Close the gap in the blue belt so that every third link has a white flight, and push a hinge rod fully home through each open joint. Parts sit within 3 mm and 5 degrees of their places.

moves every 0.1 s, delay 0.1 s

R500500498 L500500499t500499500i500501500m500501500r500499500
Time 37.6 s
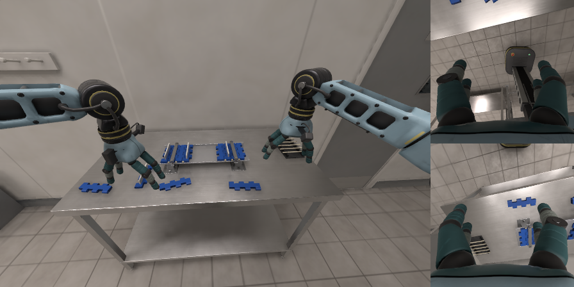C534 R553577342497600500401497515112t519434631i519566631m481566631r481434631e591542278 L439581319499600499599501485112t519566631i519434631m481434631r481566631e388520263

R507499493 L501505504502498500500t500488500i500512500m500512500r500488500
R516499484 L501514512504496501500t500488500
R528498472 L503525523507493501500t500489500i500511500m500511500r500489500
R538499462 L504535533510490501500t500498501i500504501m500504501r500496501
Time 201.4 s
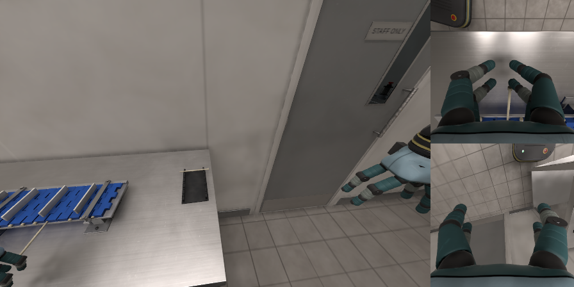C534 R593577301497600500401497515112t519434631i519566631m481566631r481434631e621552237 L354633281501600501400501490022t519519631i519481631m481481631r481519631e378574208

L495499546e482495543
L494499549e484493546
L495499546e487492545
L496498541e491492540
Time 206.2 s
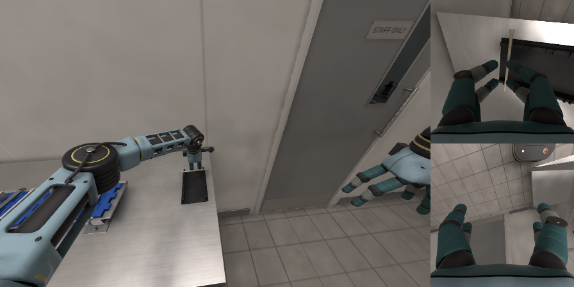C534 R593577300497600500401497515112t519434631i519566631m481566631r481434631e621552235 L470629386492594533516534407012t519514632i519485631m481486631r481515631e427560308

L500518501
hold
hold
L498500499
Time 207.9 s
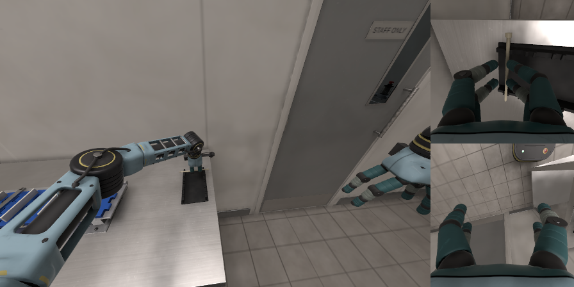C534 R593577300497600500401497515112t519434631i519566631m481566631r481434631e621552236 L470636387494593535512536407012t519514632i519485631m481486631r481515631e428564308

L498515499
L498509499
hold
L499501498
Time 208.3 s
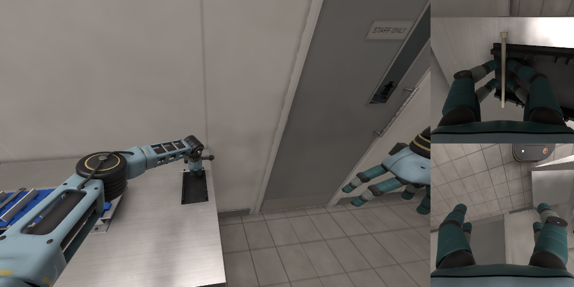C534 R593577300497600500401497515112t519434631i519566631m481566631r481434631e621552235 L469641387494594534512535407012t519514632i519485631m481486631r481515631e429567308

hold
hold
hold
Lt500494499i500505500m500505500r500496500
hold
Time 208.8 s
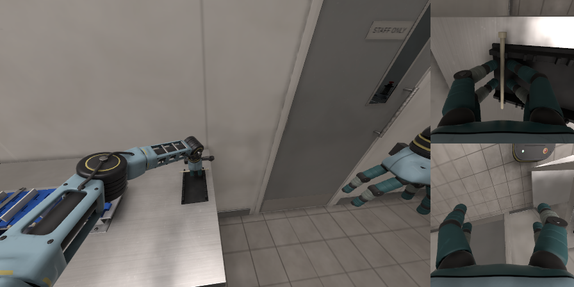C534 R593577300497600500401497515112t519434631i519566631m481566631r481434631e621552235 L469641387494594534512535407012t519514632i519485631m481486631r481515631e429567308

Lt500494500i500505500m500505500r500496500
Lt500496500i500505500m500505500r500496500
Lt500496500i500505500m500505500r500496500
Li500505500m500505500r500496500
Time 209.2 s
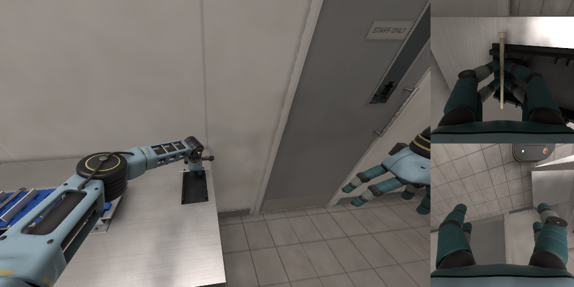C534 R593577300497600500401497515112t519434631i519566631m481566631r481434631e621552235 L469641387494594534512535407000t519507631i519492631m481492631r481510631e429567308

Lr500496500
Lt500498499i500503499m500503499r500498499
L499493499t500495498i500507497m500506497r500494497
L499481498m500507497
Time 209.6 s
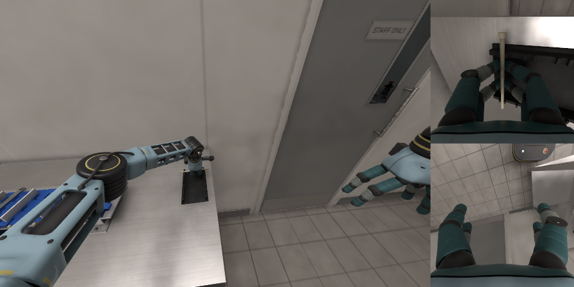C534 R593577300497600500401497515112t519434631i519566631m481566631r481434631e621552235 L469641387494594534512535407000t519506631i519493632m481494631r481508631e429567308

L496470496500496500500
L491463491499489499500
L484458484499481499500m500504498
L477453478498472499500
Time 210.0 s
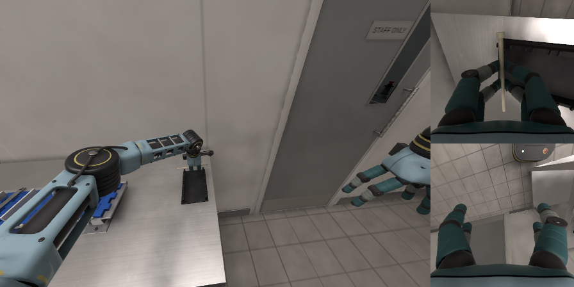C534 R593577300497600500401497515112t519434631i519566631m481566631r481434631e621552235 L468632386492594534519535408000t519504631i519494631m481497630r481506630e427563308

L470453472497467499500
L465459467497464499500
L463469465497459498500e474480489
L463480465498452497500
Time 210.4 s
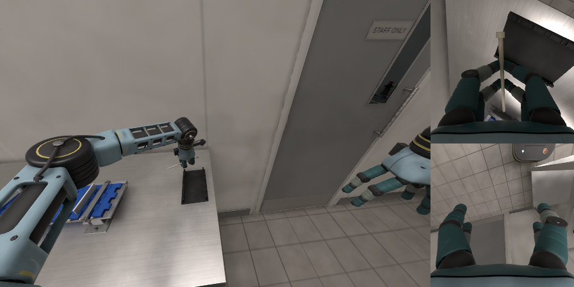C534 R593577300497600500401497515112t519434631i519566631m481566631r481434631e621552236 L458617376482595527551532420000t519504631i519494631m481497630r481506630e417554305

L462489464498445496500
L459494462499440495500
L456497459499439495500
L453498457499438495500
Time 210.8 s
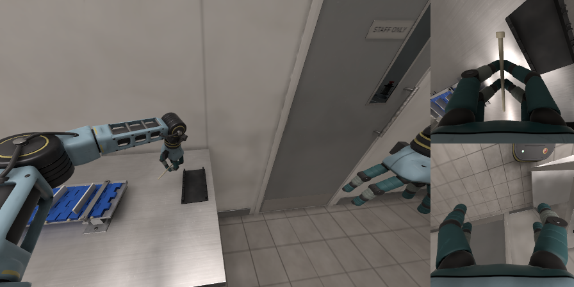C534 R593576301497600500401497515112t519434631i519566631m481566631r481434631e621551236 L445612364475596512590528466000t519504631i519494631m481497630r481506630e408550301

L451499455498438495500
L451500455498438495500e461503471
L450500454498438495500e460504466
L450500454499438495500e459506460
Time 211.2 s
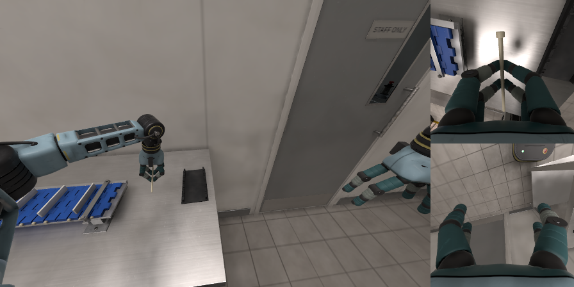C534 R593576301497600500401497515112t519434631i519566631m481566631r481434631e621551236 L430612348479598495592521533000t519504631i519494631m481497630r481506630e395551293

L450499454500438496500
L450499454501439498500
L451500453502439499500
L453500453503439500500
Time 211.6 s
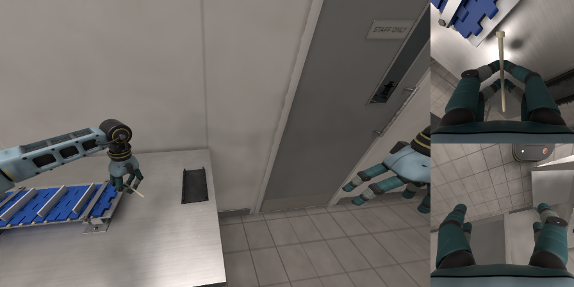C534 R593576301497600500401497515112t519434631i519566631m481566631r481434631e621551236 L414612333492599486549516586000t519504631i519494631m481497630r481506630e380553277

L453500453504438501500
L453500453504438502500
L453500453503438502500
L454500453503439501500
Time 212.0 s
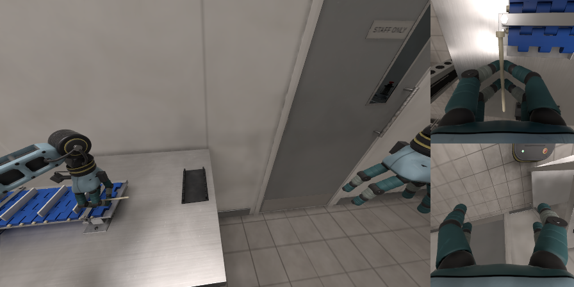C534 R593576301497600500401497515112t519434631i519566631m481566631r481434631e621551236 L399612318501599489481511598000t519504631i519494631m481497630r481506630e371561256

L456502455504439501500e500524438
L460504458504439502500e505524443
L463510461503443502500e508517447
L463516462502450502500e510509451
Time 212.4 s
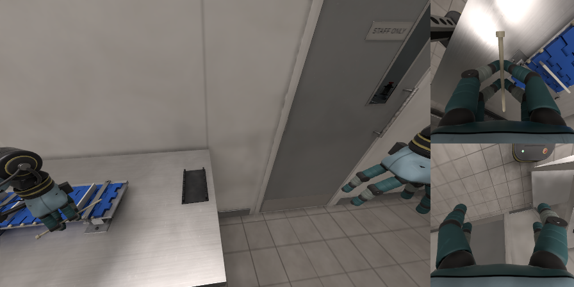C534 R593577301497600500401497515112t519434631i519566631m481566631r481434631e622552236 L385614305505600497422506562000t519504631i519494631m481497630r481506630e370570235

L463526463501457502500
L464536465501461503500
L468541470500465503500
L473539476500468503500e510506477
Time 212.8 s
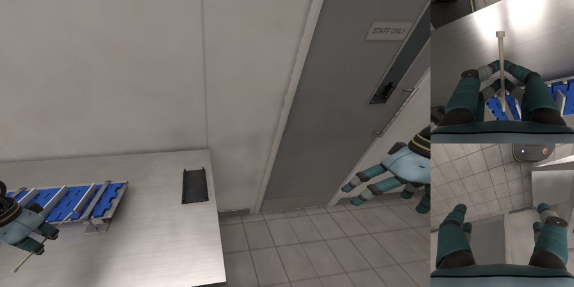C534 R593577301497600500401497515112t519434631i519566631m481566631r481434631e621552237 L372623293503600501401503515000t519504631i519494631m481497630r481506630e374572219

L476531486500476502500e506506489
L477523496e501504499
L477516504e497501508
L477510509500499501500e494499513
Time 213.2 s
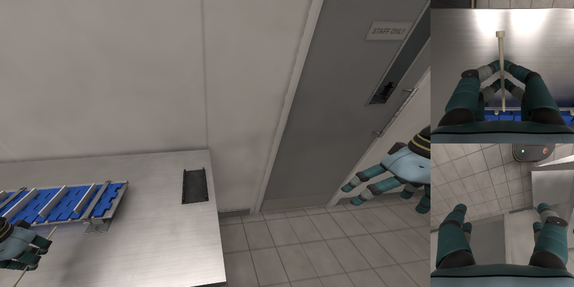C534 R593577301497600500401497515112t519434631i519566631m481566631r481434631e621551237 L364634290502600501401502490000t519504631i519494631m481497630r481506630e376574214

L481505509e495499513
L489502506
hold
hold
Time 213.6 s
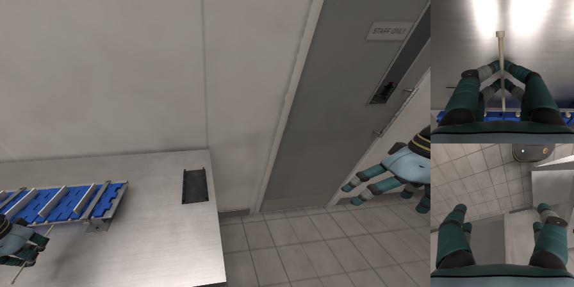C534 R593577301497600500401497515112t519434631i519566631m481566631r481434631e622552236 L358636292502600501401502489000t519504631i519494631m481497630r481506630e374574217

hold
hold
hold
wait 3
L501500499
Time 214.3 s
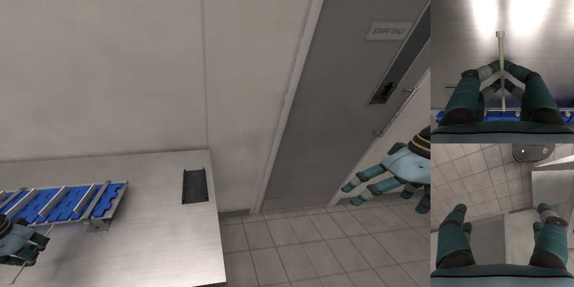C534 R593577301497600500401497515112t519434631i519566631m481566631r481434631e622552237 L358636292501600501401501489000t519504631i519494631m481497630r481506630e374574218

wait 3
L502499501500502500500
L503500503500504500500
L503500504500504500500
L501500504
L500499503
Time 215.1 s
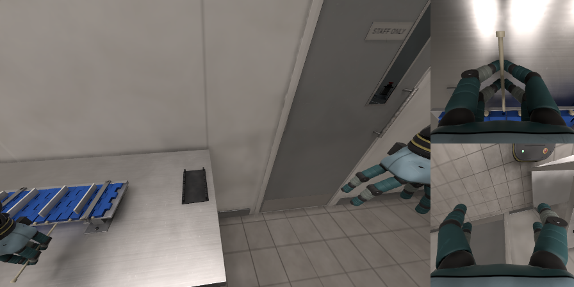C534 R593577301497600500401497515112t519434631i519566631m481566631r481434631e621552237 L359636293501600501400501492000t519504631i519494631m481497630r481506630e374574219

L500499503501501500500
L500499503
L500499503
L500499503
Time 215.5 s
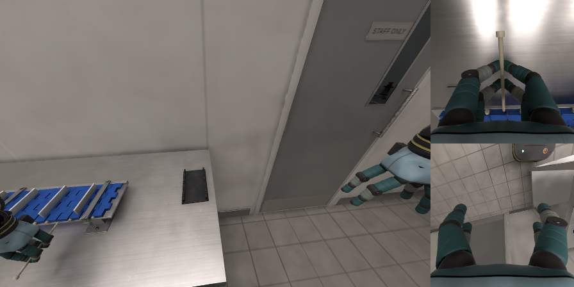C534 R593577301497600500401497515112t519434631i519566631m481566631r481434631e622552237 L359636295501600501400501494000t519504631i519494631m481497630r481506630e373573220

L500499504
L500499505
L500499505
L500500503
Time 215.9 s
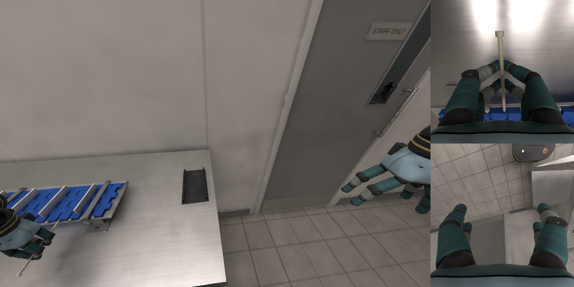C534 R593577301497600500401497515112t519434631i519566631m481566631r481434631e621552237 L359636296501600502400501494000t519504631i519494631m481496630r481506630e373573221

L500500501
hold
hold
hold
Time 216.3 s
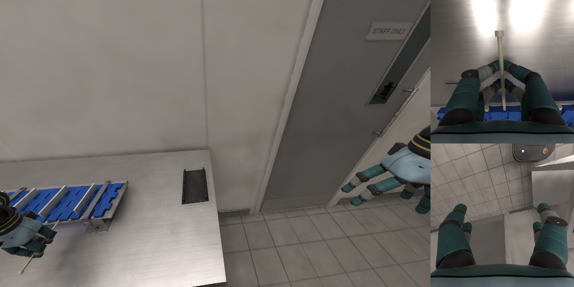C534 R593577301497600500401497515112t519434631i519566631m481566631r481434631e622552236 L358636298501600502400501494000t519504631i519494631m481496630r481506630e373573222

L500499504
L500499508
L499499511
L499499511
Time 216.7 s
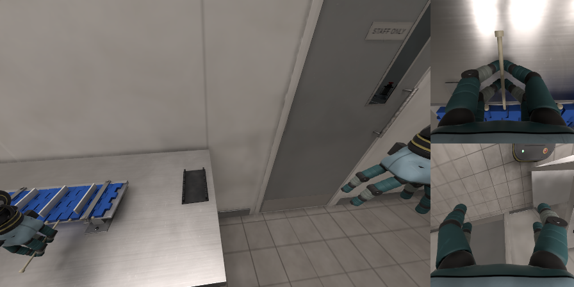C534 R593577301497600500401497515112t519434631i519566631m481566631r481434631e621552237 L358636299501600502400501494000t519504631i519494631m481496630r481506630e372573224

L499499511
L499499510e498501511
hold
L500499503
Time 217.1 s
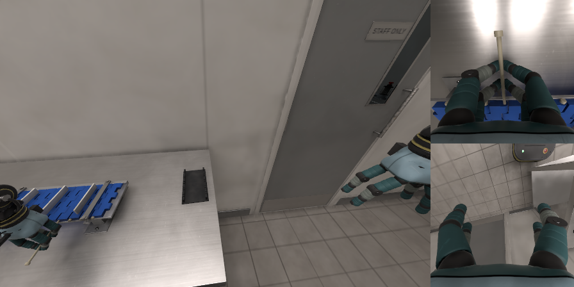C534 R593577301497600500401497515112t519434631i519566631m481566631r481434631e622552236 L358636303501600501400501494000t519504631i519494631m481496630r481506630e371572227

hold
hold
hold
Lt500498499i500504498m500502499r500497499
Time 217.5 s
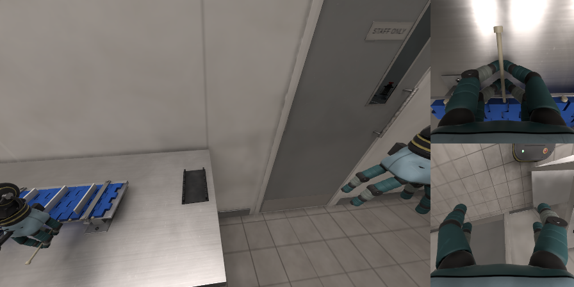C534 R593577301497600500401497515112t519434631i519566631m481566631r481434631e622552236 L358636304501600502400501494000t519504631i519494631m481496630r481506630e371572228

Lt500505500i500497499m500495500r500504500
Lt500512501i500489500m500488501r500510501
Lt500513500i500487500m500486501r500512501
hold
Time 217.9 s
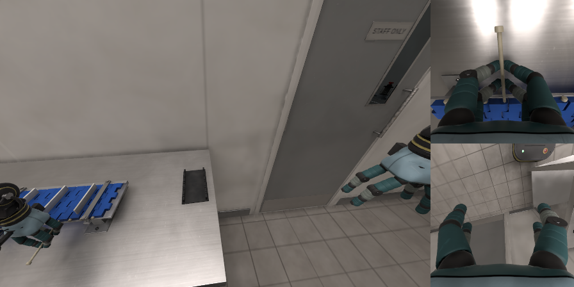C534 R593577301497600500401497515112t519434631i519566631m481566631r481434631e622552236 L358636304501600502400501494002t519509631i519491631m481492631r481509630e371572228

hold
Lt500502500
hold
L501500492
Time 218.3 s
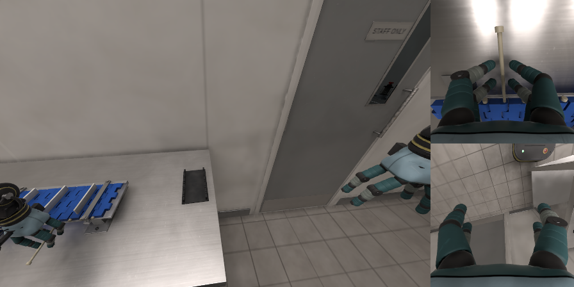C534 R593577301497600500401497515112t519434631i519566631m481566631r481434631e622552236 L358636304501600502400501494021t519519631i519481631m481482631r481518631e371572228

L502500480
L504500465
L505498451e515507455
L506498444e520507450
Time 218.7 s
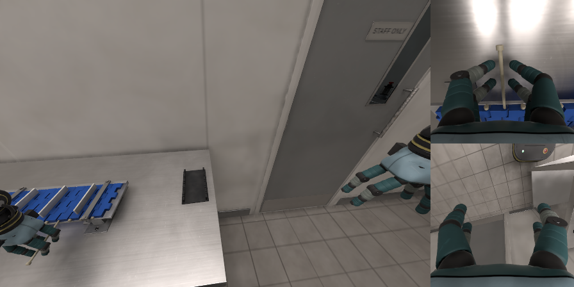C534 R593577301497600500401497515112t519434631i519566631m481566631r481434631e622552236 L359636297501600502400501494022t519519631i519481631m481481631r481519631e372573223

L507498443e523505450
L511497453e522502459
L515494468e517500471
L516492487
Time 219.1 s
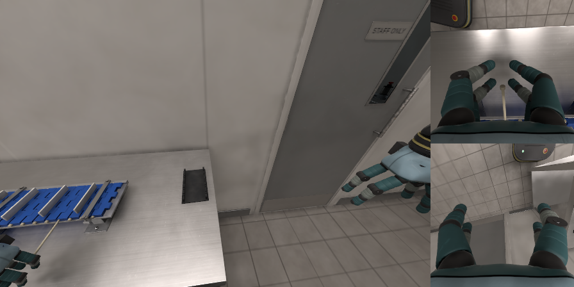C534 R593576301497600500401497515112t519434631i519566631m481566631r481434631e621552237 L361635280501600502400501494022t519519631i519481631m481481631r481519631e380574207

L513492505
L507494520
L501496532
L496498539e481499537
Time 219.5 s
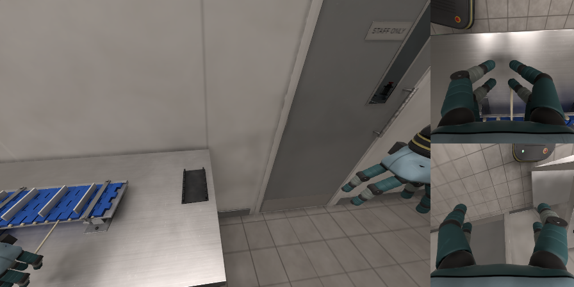C534 R593577301497600500401497515112t519434631i519566631m481566631r481434631e621552237 L365633280501600502400501494022t519519631i519481631m481481631r481519631e380574205

L494498542e481499541
L494498544e483497543
L495498544e485495544
L495498542e488493541
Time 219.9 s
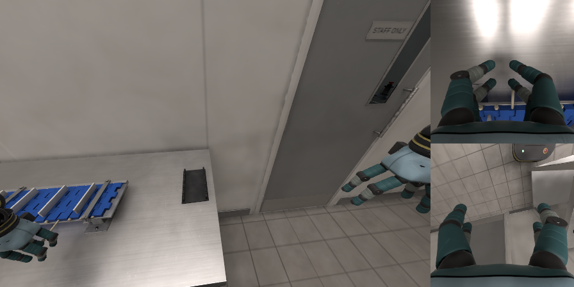C534 R594576301497600500401497515112t519434631i519566631m481566631r481434631e621552237 L363632296501600501400502494022t519519631i519481631m481481631r481519631e374573218

L495499536e491493536
L496499528
L497500521
L499500514
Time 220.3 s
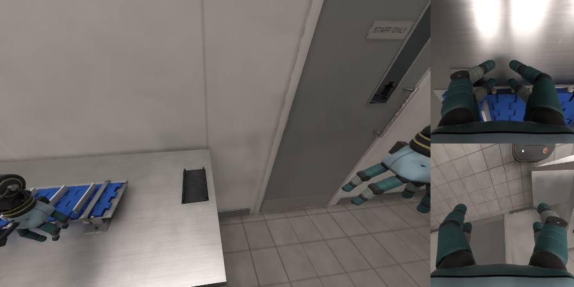C534 R593576301497600500401497515112t519434631i519566631m481566631r481434631e621551236 L362631308501600501400502494022t519519631i519481631m481481631r481519631e370570231

hold
hold
Lr500501500
hold
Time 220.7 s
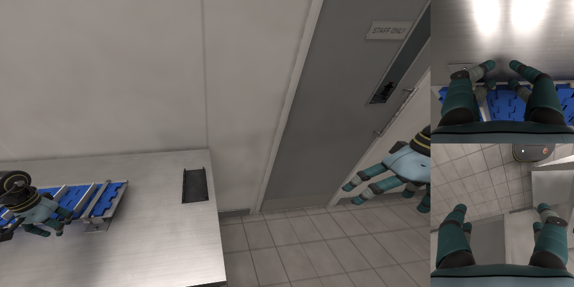C534 R593576301497600500401497515112t519434631i519566631m481566631r481434631e621551237 L361632311501600501400501494022t519519631i519481631m481481631r481519631e370569235

hold
L500492491t500512500i500488500m500488500r500514500
L499484481t500524500i500476500m500476500r500529499
L490474474t500533500i500466500m500466500r500545496
L479465473t500536500i500467501m500467500r500536499e504506480
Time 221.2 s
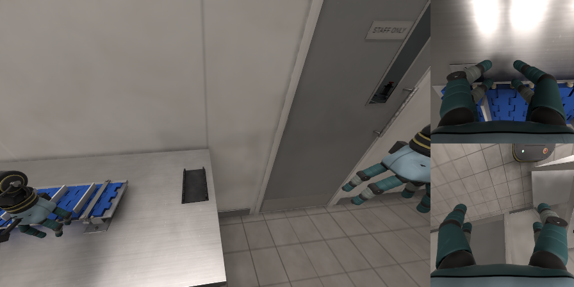C534 R593576301497600500401497515112t519434631i519566631m481566631r481434631e621551237 L361630308501600502400501494043t519530631i519471631m481472632r481530632e370570232

L469456474i500475500m500474499e503504487
L464450476i500484499m500484499e501496493
L461448477e499484496
L462449478m500496499e498476498
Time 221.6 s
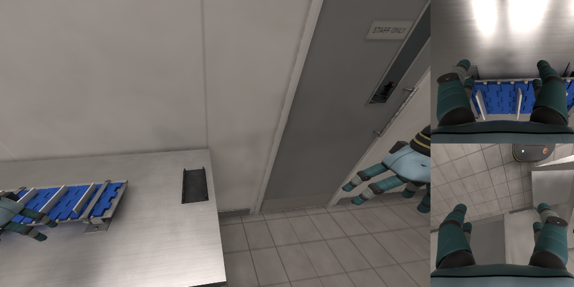C534 R593576301497600500401497515112t519434631i519566631m481566631r481434631e621551237 L353616300501600502400501494112t519566631i519438632m481438632r481565630e371571226

L468457480r500500501e498475499
L476466484e498479501
L485479490e499486501
hold
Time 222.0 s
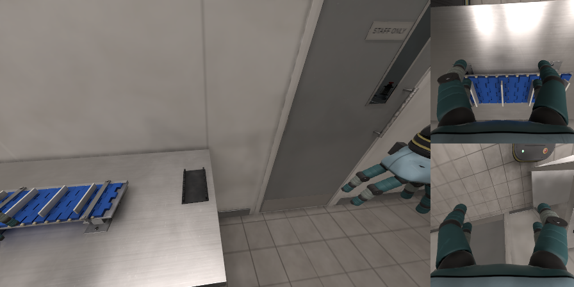C534 R593577301497600500401497515112t519434631i519566631m481566631r481434631e622552237 L341602294502600502400502494112t519566631i519434631m481434631r481566631e371564225

L498496498
hold
hold
hold
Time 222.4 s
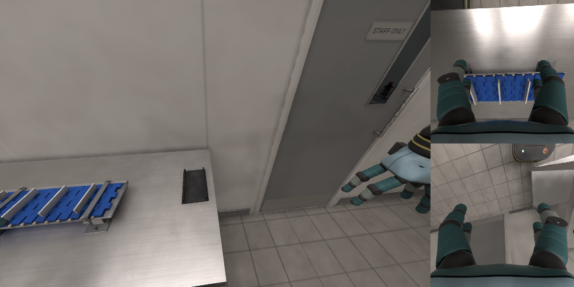C534 R593577301497600500401497515112t519434631i519566631m481566631r481434631e622552237 L340600293501600502400501494112t519566631i519434631m481434631r481566631e371562225

hold
hold
hold
hold
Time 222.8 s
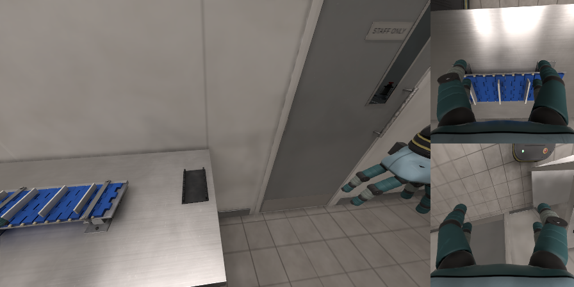C534 R594577301497600500401497515112t519434631i519566631m481566631r481434631e622552237 L340600293501600502400501494112t519566631i519434631m481434631r481566631e371562225

hold
hold
hold
hold
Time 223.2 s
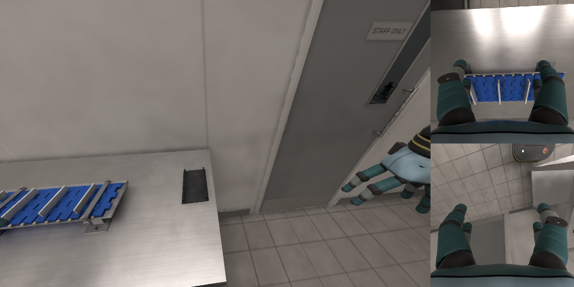C534 R594577301497600500401497515112t519434631i519566631m481566631r481434631e622552237 L340600293501600502400501494112t519566631i519434631m481434631r481566631e371562225

done
